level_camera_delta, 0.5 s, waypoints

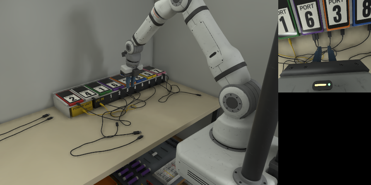R -48 501 1152, -11 98 15, 79 0 61, 19. Base. Camera 600, 0 43 90, 100 0 0

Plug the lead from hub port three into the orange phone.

R473496346499536500500 B500500500
